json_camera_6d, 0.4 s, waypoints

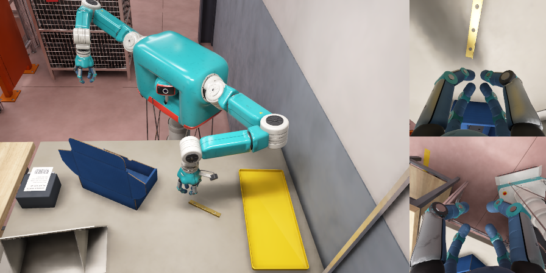R -579 -281 1506, -16 77 62, 96 27 -8, 39, tips 0 -26 123, 27 0 123, 0 26 123, -26 0 123. L -59 195 1149, -6 71 70, 49 63 -60, 16, tips 0 15 123, 15 0 123, 0 -14 123, -14 0 123. Base. Camera 1061, 7 -71 -70
{"right": {"position": [-0.579, -0.281, 1.506], "rotation": [0.231, -0.581, 0.780, 0.959, 0.269, -0.084], "gripper": 0.039, "thumb": [0.000, -0.026, 0.123], "index": [0.027, 0.000, 0.123], "middle": [0.000, 0.026, 0.123], "ring": [-0.026, 0.000, 0.123]}, "left": {"position": [-0.059, 0.195, 1.149], "rotation": [0.867, -0.310, 0.390, 0.494, 0.631, -0.597], "gripper": 0.016, "thumb": [0.000, 0.015, 0.123], "index": [0.015, 0.000, 0.123], "middle": [0.000, -0.014, 0.123], "ring": [-0.014, 0.000, 0.123]}, "base": [0.000, 0.000, 0.000]}

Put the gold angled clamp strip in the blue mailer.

{"right": {"position": [-0.579, -0.281, 1.506], "rotation": [0.231, -0.581, 0.780, 0.959, 0.269, -0.084], "gripper": 0.039, "thumb": [0.000, -0.026, 0.123], "index": [0.026, 0.000, 0.123], "middle": [0.000, 0.026, 0.123], "ring": [-0.026, 0.000, 0.123]}, "left": {"position": [-0.001, 0.253, 1.182], "rotation": [0.942, -0.189, 0.276, 0.329, 0.676, -0.660], "gripper": 0.024, "thumb": [0.000, 0.019, 0.123], "index": [0.019, 0.000, 0.124], "middle": [0.000, -0.019, 0.124], "ring": [-0.019, 0.000, 0.123]}, "base": [0.000, 0.000, 0.000]}
